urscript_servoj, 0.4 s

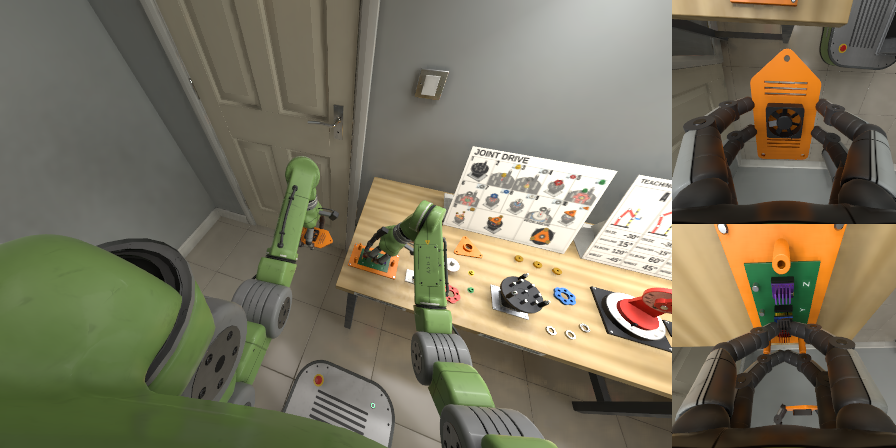R joints -17 15 20 81 157 134 -25, 517 53 52, -1 46 -89, -100 -3 0, 7, tips 19 -11 145, 18 12 146, -18 4 145, -18 -5 145. L joints 8 -22 88 49 66 -154 60, 477 253 110, 0 0 -100, -100 -5 0, 67, tips 18 42 146, 18 -40 147, -18 -41 146, -18 42 147. Torso joints 650. Base. Camera 104 27 710, 58 22 -79, 35 -94 0
servoj([-0.3007, 0.2548, 0.3545, 1.4139, 2.7426, 2.3473, -0.4292]) # right
rq_move(241) # right
set_thumb([0.019, -0.011, 0.145]) # right
set_index([0.018, 0.012, 0.146]) # right
set_middle([-0.018, 0.004, 0.145]) # right
set_ring([-0.018, -0.005, 0.145]) # right
servoj([0.1400, -0.3767, 1.5299, 0.8608, 1.1494, -2.6964, 1.0540]) # left
rq_move(121) # left
set_thumb([0.018, 0.042, 0.146]) # left
set_index([0.018, -0.040, 0.147]) # left
set_middle([-0.018, -0.041, 0.146]) # left
set_ring([-0.018, 0.042, 0.147]) # left
set_torso([0.650])
set_base([0.000, 0.000, 0.0000])

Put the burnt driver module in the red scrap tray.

servoj([-0.3030, 0.2559, 0.3603, 1.4140, 2.7346, 2.3594, -0.4326]) # right
rq_move(255) # right
set_thumb([0.019, 0.017, 0.128]) # right
set_index([0.018, -0.030, 0.116]) # right
set_middle([-0.018, -0.033, 0.116]) # right
set_ring([-0.018, 0.034, 0.116]) # right
servoj([0.1400, -0.3773, 1.5312, 0.8605, 1.1499, -2.6970, 1.0545]) # left
rq_move(151) # left
set_thumb([0.018, 0.028, 0.145]) # left
set_index([0.018, -0.020, 0.143]) # left
set_middle([-0.018, -0.020, 0.143]) # left
set_ring([-0.018, 0.020, 0.143]) # left
set_base([0.000, 0.000, -0.0002])
